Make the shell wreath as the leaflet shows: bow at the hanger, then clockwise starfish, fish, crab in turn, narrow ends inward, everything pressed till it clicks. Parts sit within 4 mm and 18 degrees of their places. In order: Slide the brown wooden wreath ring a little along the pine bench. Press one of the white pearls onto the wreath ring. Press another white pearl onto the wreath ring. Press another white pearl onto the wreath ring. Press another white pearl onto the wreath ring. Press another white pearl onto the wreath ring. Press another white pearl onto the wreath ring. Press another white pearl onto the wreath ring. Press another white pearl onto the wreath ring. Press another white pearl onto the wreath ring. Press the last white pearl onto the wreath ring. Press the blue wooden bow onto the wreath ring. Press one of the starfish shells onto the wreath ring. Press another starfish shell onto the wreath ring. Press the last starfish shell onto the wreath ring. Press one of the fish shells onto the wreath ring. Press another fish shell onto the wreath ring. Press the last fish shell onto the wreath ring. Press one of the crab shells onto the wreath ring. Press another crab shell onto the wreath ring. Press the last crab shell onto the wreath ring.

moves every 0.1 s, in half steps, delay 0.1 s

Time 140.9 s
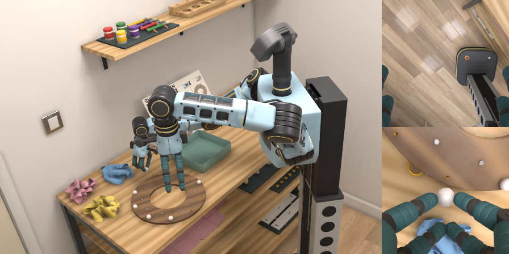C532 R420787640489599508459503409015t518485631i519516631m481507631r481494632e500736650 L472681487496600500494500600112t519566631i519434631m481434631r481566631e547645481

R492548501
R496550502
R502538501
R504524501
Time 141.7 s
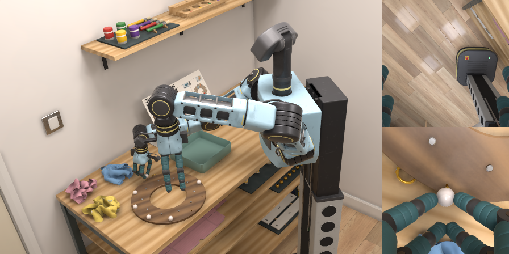C532 R418797640489599507459502409015t518485631i519516631m481507631r481494632e499735648 L472681487496600500494500600112t519566631i519434631m481434631r481566631e547645481

hold
hold
hold
hold
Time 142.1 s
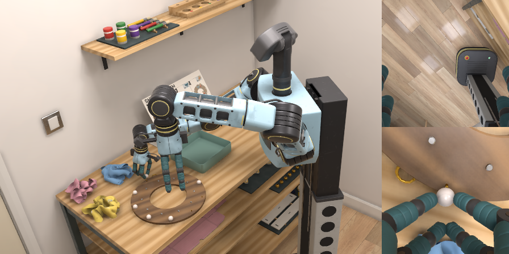C532 R418797641489599507459502409015t518485631i519516631m481507631r481494632e499735648 L472681487496600500494500600112t519566631i519434631m481434631r481566631e547645481

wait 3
R502502501
R500506500
R500510500
R503512500
R503512500
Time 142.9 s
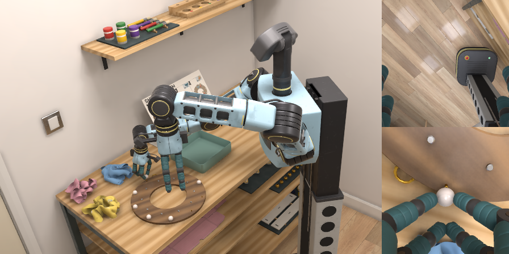C532 R418798640489599507459502409015t518485631i519516631m481507631r481494632e499734647 L472681487496600500494500600112t519566631i519434631m481434631r481566631e547645481

R504512501
R503512500
R504512501
R503512500
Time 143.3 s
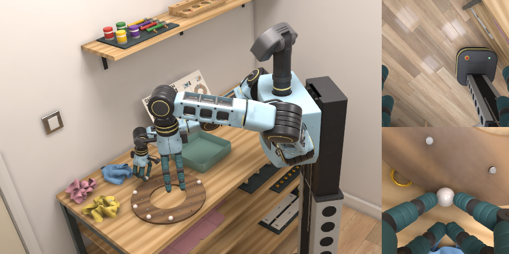C532 R418800640489599507459502409015t518485631i519516631m481507631r481494632e499734646 L472681487496600500494500600112t519566631i519434631m481434631r481566631e547645481

R503512502
R503512502
R503510502
hold
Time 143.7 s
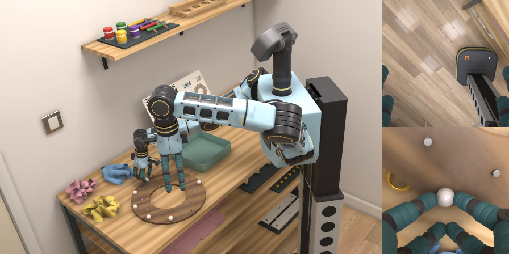C532 R418802640489599507459502409015t518485631i519516631m481507631r481494632e498734646 L472681487496600500494500600112t519566631i519434631m481434631r481566631e547645481

hold
hold
R503498502i500498500
R503490502i500499500m500498500r500501500
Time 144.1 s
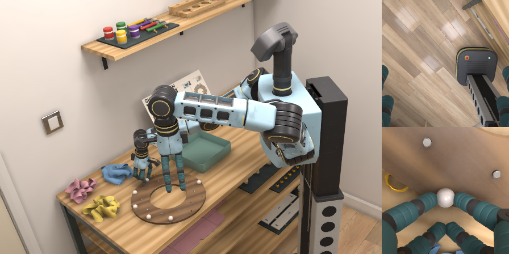C532 R418803640489599507459502409015t518485631i519516630m481507631r481494632e498734645 L472681487496600500494500600112t519566631i519434631m481434631r481566631e547645481

R503472505t500499500i500501500m500501500r500499500
R507450508t500497500i500503500m500503500r500497500
R520426523t500493500i500506500m500508499r500492499
R535418543t500492500i500508500m500516499r500484499
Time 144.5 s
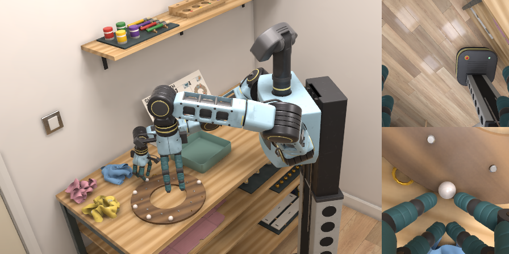C532 R418796641489599507459502409020t518482631i519518631m481510632r481491632e500736649 L472681487496600500494500600112t519566631i519434631m481434631r481566631e547645481

R552428567t500495500i500504500
R562450585i500502500m500510500
R571472597500500497500m500504500
R574486602
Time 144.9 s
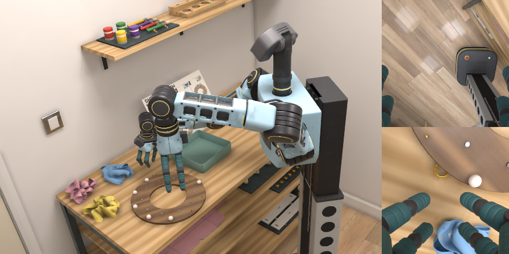C532 R428786654488599507459502409029t518477631i519523631m481523631r481477631e509742661 L472681487496600500494500600112t519566631i519434631m481434631r481566631e547645481

R577494602
R579498603
R577498602
R576498604
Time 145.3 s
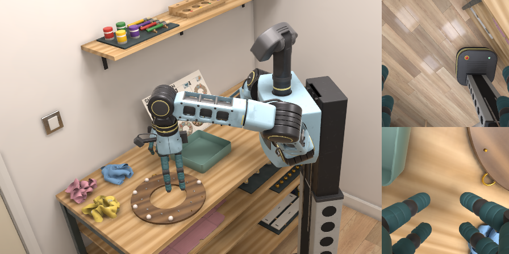C532 R440785671489599507459502409029t518477631i519523631m481523631r481477631e521745674 L472681487496600500494500600112t519566631i519434631m481434631r481566631e547645481

R574498602
R576498601
R576496601
R576496601e568490543
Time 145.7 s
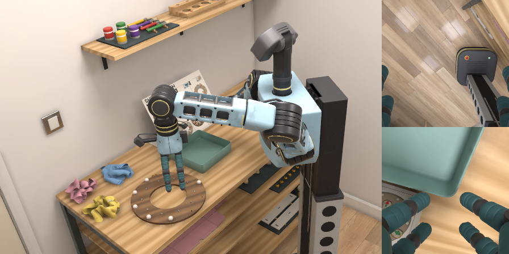C532 R451785686489599507459502409029t518477631i519523631m481523631r481477631e530745682 L472681487496600500494500600112t519566631i519434631m481434631r481566631e547645481

R576500604e565490537
R573506601
R564514589
R551518571
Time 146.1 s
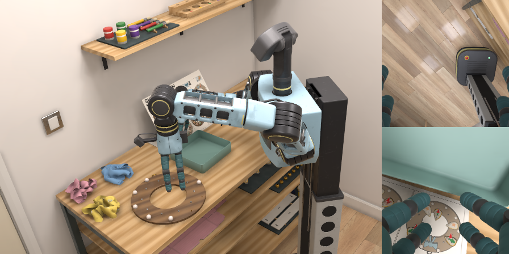C532 R464786706489599507459502409029t518477631i519523631m481523631r481477631e545743690 L472681487496600500494500600112t519566631i519434631m481434631r481566631e546645481

R533514542
hold
hold
R503500500
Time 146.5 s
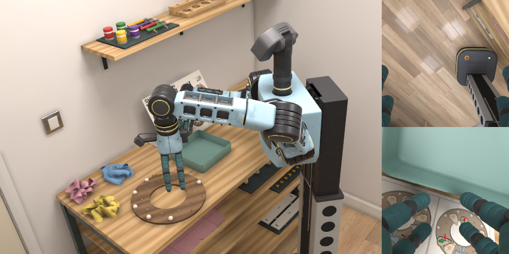C532 R468788711489599507459502409029t518477631i519523631m481523631r481477631e548742691 L472681487496600500494500600112t519566631i519434631m481434631r481566631e546645481

hold
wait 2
R501498498
R500500497
hold
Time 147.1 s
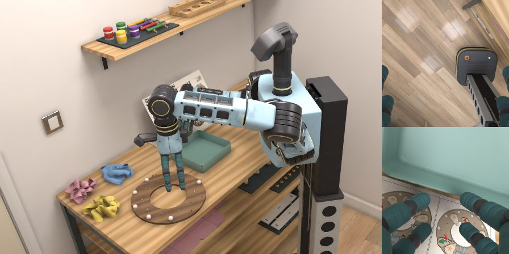C532 R468788711490599507459502409029t518477631i519523631m481523631r481477631e548742691 L472681487496600500494500600112t519566631i519434631m481434631r481566631e546645481

hold
hold
hold
B496497500
B490491500
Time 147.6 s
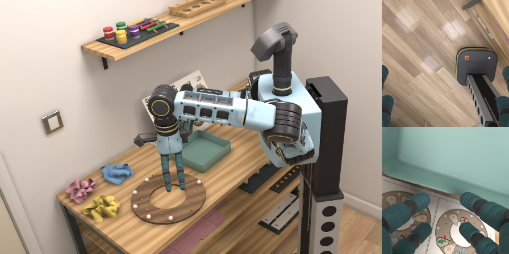C532 R468788711490599507459502409029t518477631i519523631m481523631r481477631e548742691 L472681487496600500494500600112t519566631i519434631m481434631r481566631e546645481

R504498501 B482484500
B475477500
B468472501
B462466501
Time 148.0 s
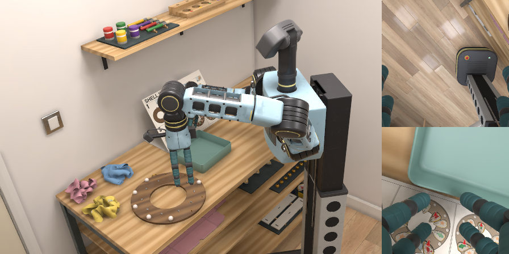C532 R477788720490599507459503409029t518477631i519523631m481523631r481477631e558742701 L482681497496600500494500600112t519566631i519434631m481434631r481566631e556645490

B457462500
B453458500
B450456501
B448453501
